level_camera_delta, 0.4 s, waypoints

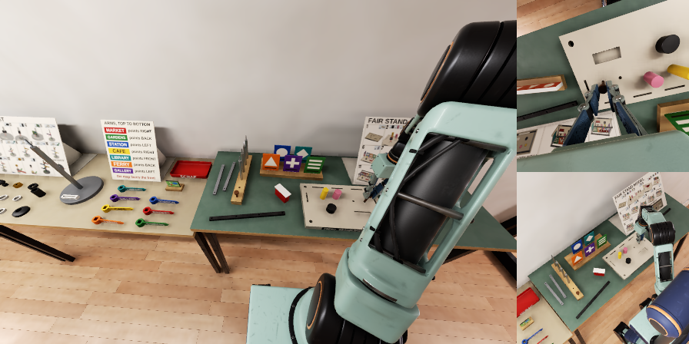R 440 539 409, 2 100 2, -100 2 7, 18. Base. Camera 618, 0 72 70, 100 0 0

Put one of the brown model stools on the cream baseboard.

R500506500500500500491
